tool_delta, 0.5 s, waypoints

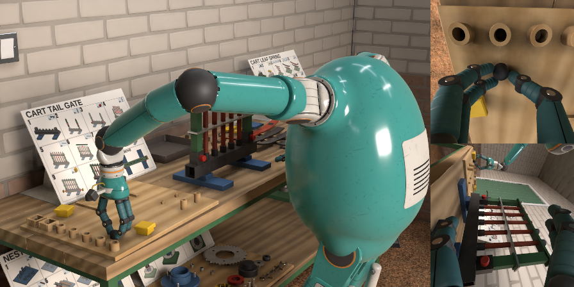R 232 560 1999, -75 -21 -62, 28 -96 -2, 126, tips 0 -75 146, 12 74 147, -12 74 147. L -256 641 1448, 0 100 0, -81 0 58, 16, tips 0 17 146, 12 -20 147, -12 -13 147. Base. Camera 1523, 0 28 96, 100 1 0

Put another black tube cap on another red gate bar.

Rt500500500i500500500m500500500 L500500500500500500488t500491496i500505498m500508498
